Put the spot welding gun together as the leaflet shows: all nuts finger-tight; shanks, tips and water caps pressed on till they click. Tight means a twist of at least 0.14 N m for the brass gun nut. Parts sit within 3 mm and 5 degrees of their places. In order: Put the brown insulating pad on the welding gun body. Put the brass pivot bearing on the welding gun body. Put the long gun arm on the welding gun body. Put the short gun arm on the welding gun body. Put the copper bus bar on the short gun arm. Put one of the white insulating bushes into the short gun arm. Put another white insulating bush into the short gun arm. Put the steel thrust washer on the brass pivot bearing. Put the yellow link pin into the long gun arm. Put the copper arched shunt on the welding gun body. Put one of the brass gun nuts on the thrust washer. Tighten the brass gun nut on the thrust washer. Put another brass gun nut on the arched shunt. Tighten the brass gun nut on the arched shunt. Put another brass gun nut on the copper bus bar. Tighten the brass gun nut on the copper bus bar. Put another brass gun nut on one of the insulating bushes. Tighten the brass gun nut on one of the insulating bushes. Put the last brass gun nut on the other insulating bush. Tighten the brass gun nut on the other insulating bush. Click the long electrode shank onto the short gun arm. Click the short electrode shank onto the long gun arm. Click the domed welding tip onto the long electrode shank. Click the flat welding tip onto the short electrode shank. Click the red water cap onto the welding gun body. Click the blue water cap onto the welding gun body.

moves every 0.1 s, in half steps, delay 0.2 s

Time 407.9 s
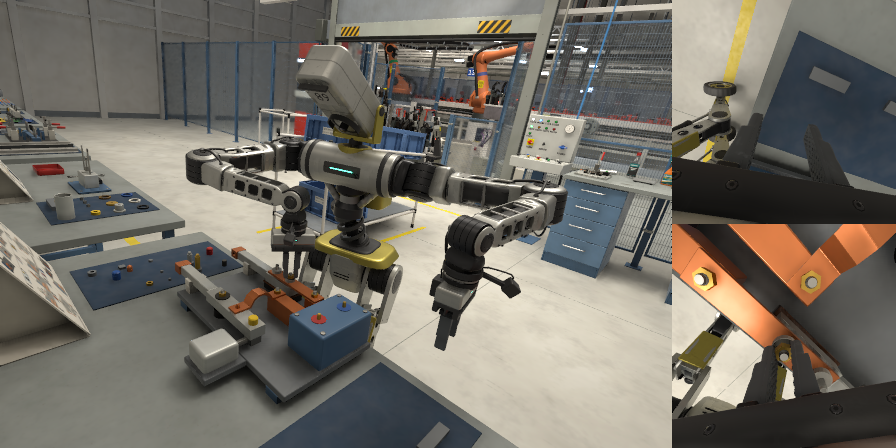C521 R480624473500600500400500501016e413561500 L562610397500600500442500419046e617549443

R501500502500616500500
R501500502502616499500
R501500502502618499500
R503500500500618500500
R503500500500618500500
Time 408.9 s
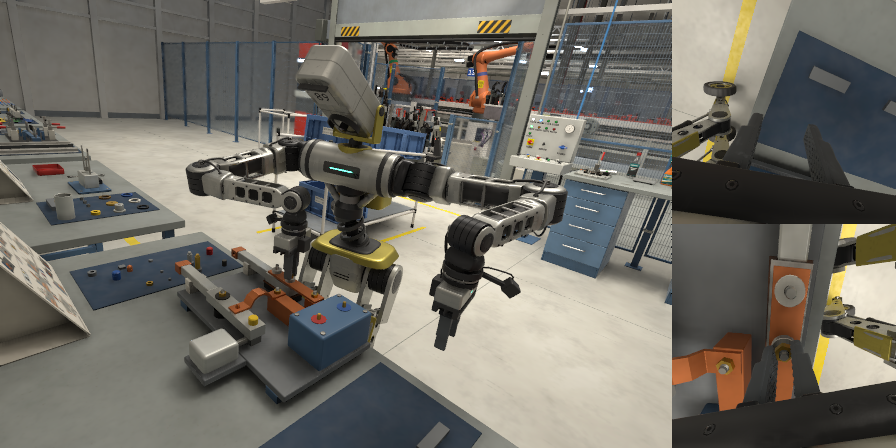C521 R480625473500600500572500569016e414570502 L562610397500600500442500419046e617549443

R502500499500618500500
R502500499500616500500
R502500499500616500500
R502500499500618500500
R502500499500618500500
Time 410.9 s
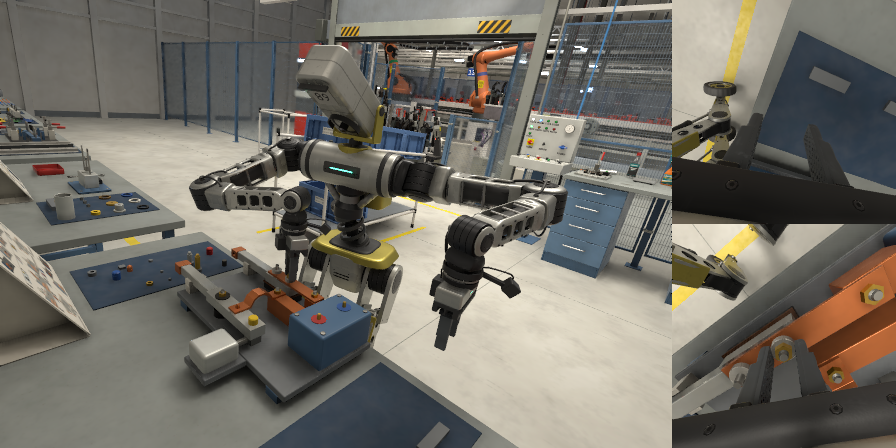C521 R480625473500600500553500415024e415579504 L562610397500600500442500419046e617549443

R500500500500402500500
R500500500500424500476
R500500500500464500500
hold
hold
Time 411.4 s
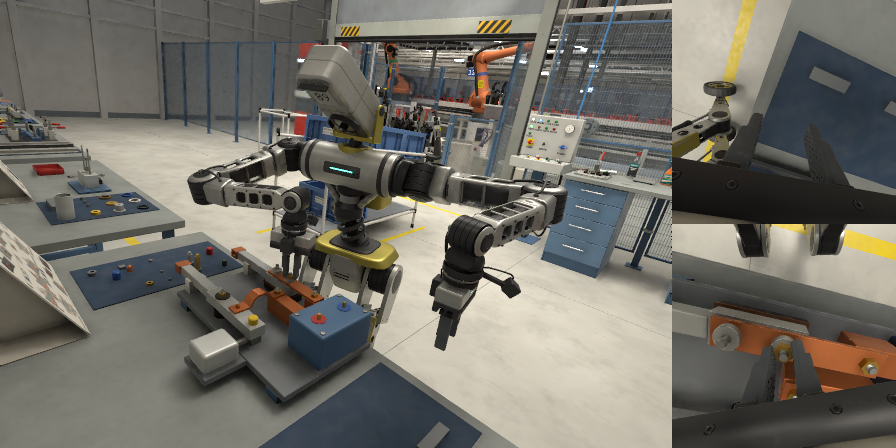C521 R480625473500600500596500471016e414575503 L562610397500600500442500419046e617549443

R502500499500518500500
R502500499500548500500
R502500499500560500500
R502500499500556500500
R500500500500540500500e500500500
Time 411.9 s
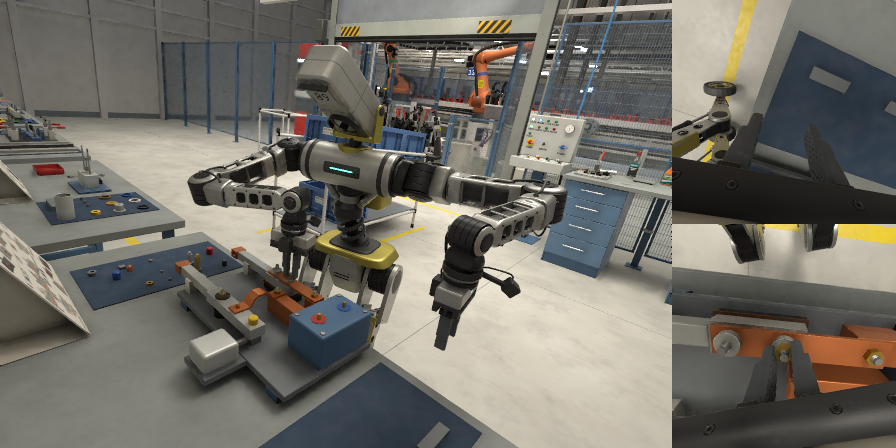C521 R480625473500600500582500442016e415577503 L562610397500600500442500419046e617549443

R500500500500520500500
hold
hold
R502500499500526500500
R502500499500548500500
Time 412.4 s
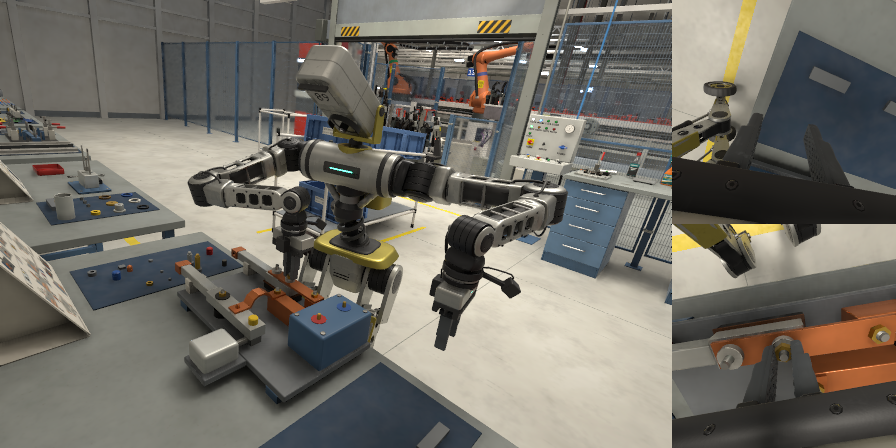C521 R480625473500600500574500433016e415577503 L562610397500600500442500419046e617549443

R502500499500554500500
R500500500500554500500
R500500500500554500500
R500500500500552500500
R500500500500534500500
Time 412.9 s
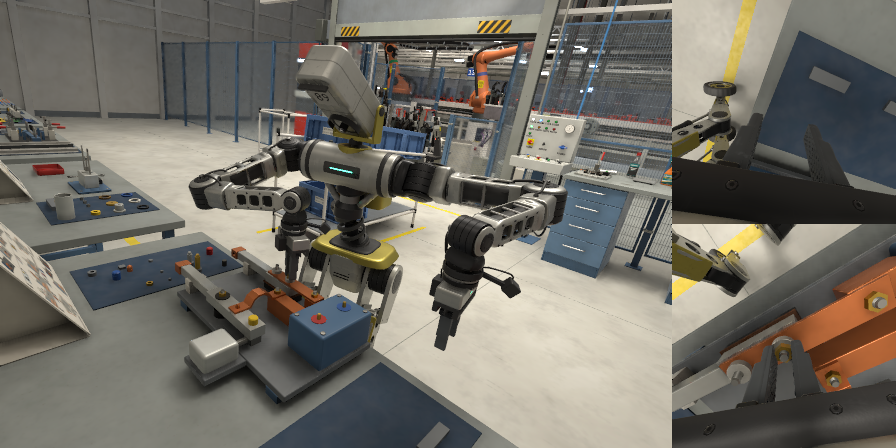C521 R480625473500600500533500406017e415580504 L562610397500600500442500419046e617549443

hold
hold
R500500500500502500510
R500500500500502500507
R500496500
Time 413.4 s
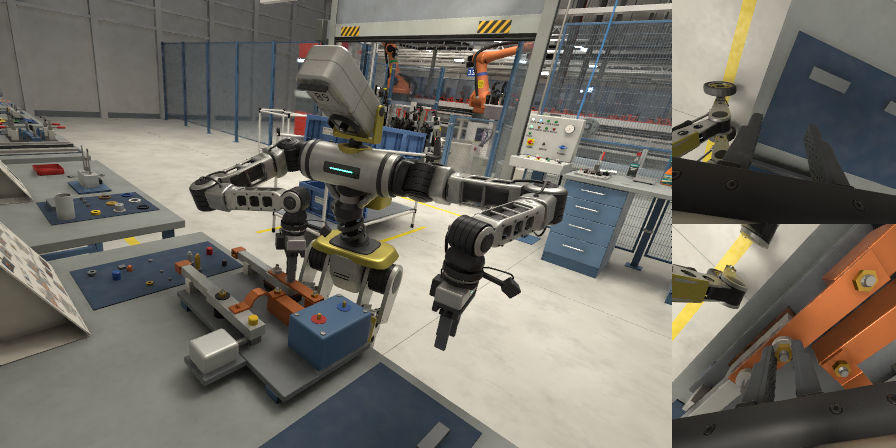C521 R480625473500600500524500403028e416581504 L562610397500600500442500419046e617549443

R500476500
R496454501500498500500e494462490
R478448502500482500500e477442501
R458454506500464500504e465448521
R435474510500442500500
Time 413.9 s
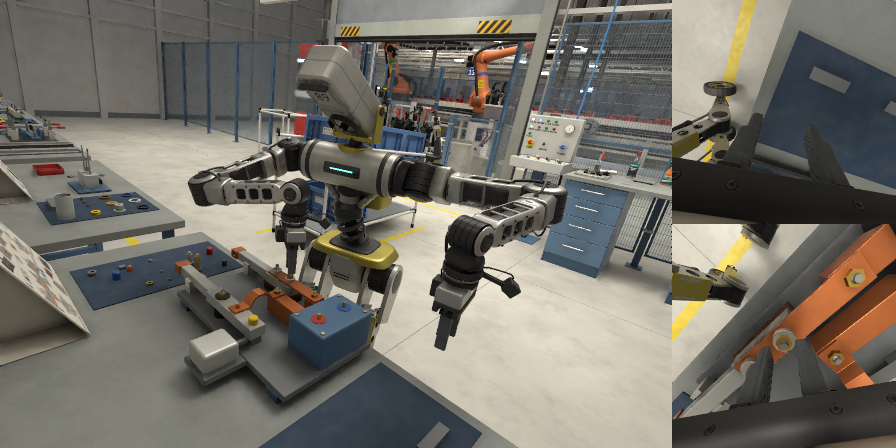C521 R478617474500600500529500404025e413573503 L562610397500600500442500419046e617549443

R415492511500424500500
R405500511500416500500
R404500513500414500500
R405500514500414500500
R405500514500414500500
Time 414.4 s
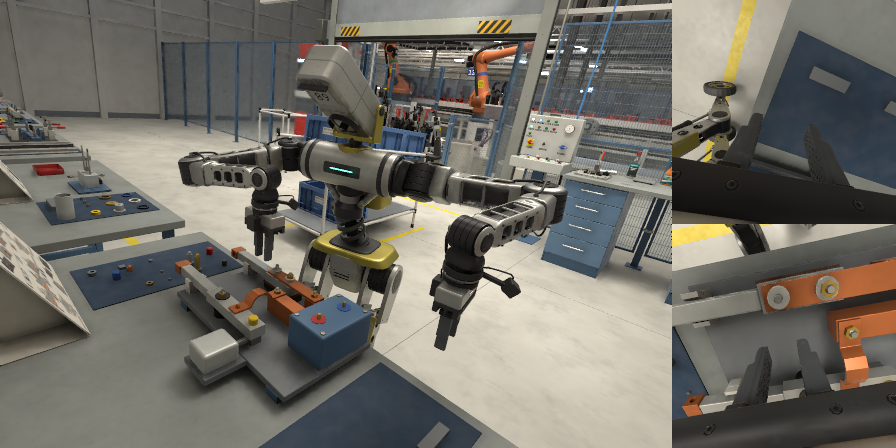C521 R455613477501600500584499445029e400567523 L562610397500600500442500419046e617549443

R404500513501414502500
R404502513500414500500
R404500513500412500500
R404502513498412501500
R405506511498414501500
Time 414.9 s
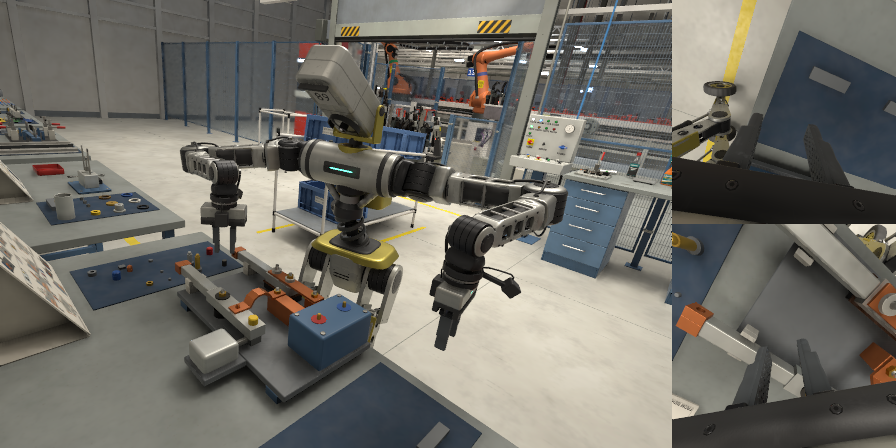C521 R426613481501600500595499532029e394564544 L562610397500600500442500419046e617549443

R405514514500414500500
R404528513500414500500
R404542513498414501500
R407556513498414501500
R408568512498414501500e502508512
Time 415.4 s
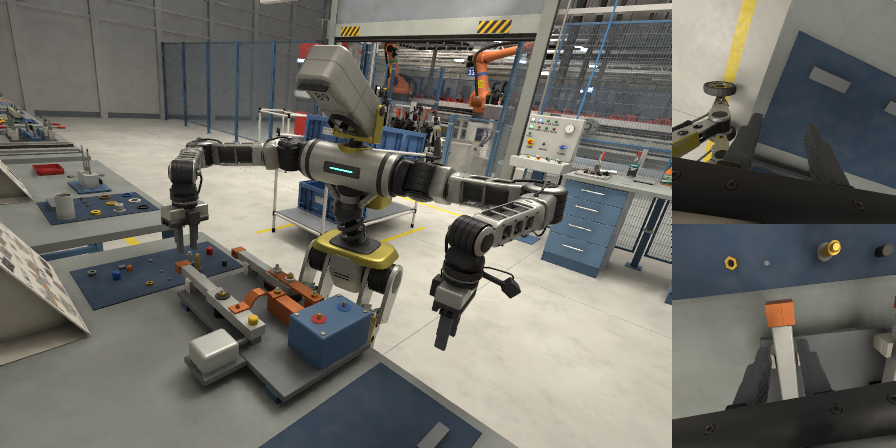C521 R402619484501600500549500587029e394563556 L562610397500600500442500419046e617549443

R414578512500420503500e501510502
R422578510501430502500e502516493
R441564507500446500500e502518490
R460544505498462501500e501510492
R481522503498480501500
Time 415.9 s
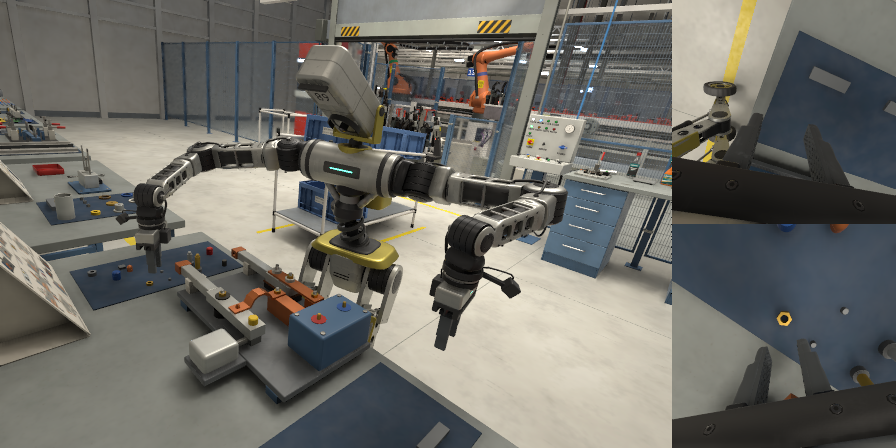C521 R379639488501600500482500598029e395567556 L562610397500600500442500419046e617549443

R496506498
hold
hold
R503516500
R503530500500498500500
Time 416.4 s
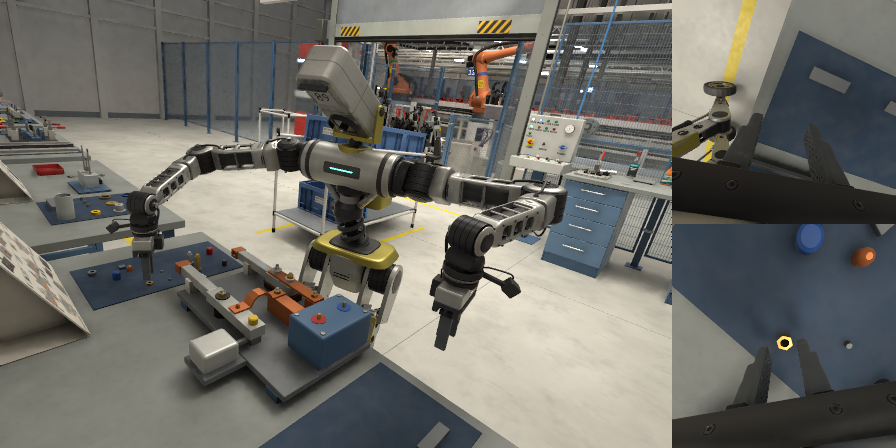C521 R377642488500600500474500596029e395568555 L562610397500600500442500419046e617549443

R500532500
R500526500
R500516500
hold
R500500500
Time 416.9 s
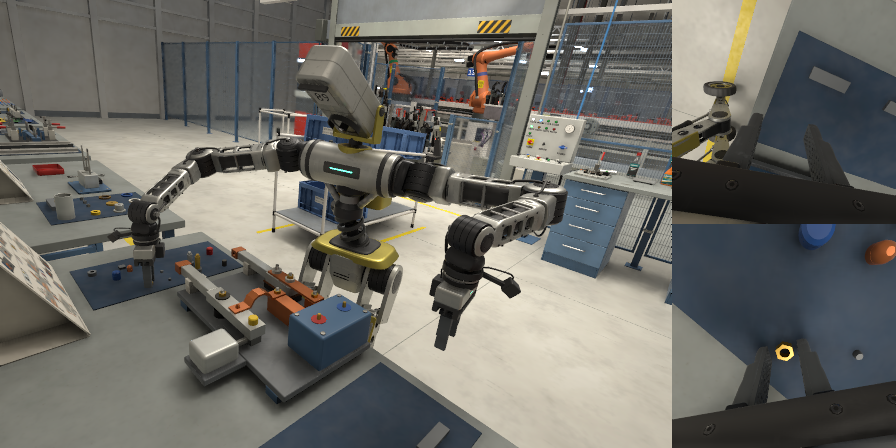C521 R377649488500600500473500596029e395570554 L562610397500600500442500419046e617549443

R500500500500500500471
R500500500
hold
hold
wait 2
R503474500
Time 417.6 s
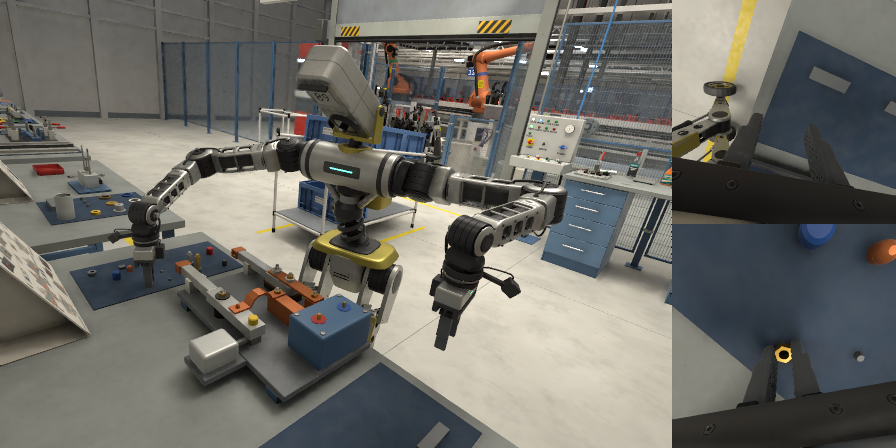C521 R377649488500600500473500596016e395570554 L562610397500600500442500419046e617549443

R507446499500496500500
R524428498500484500500
R543418498500472500500
R564408499502460499500
R582404499502450499500
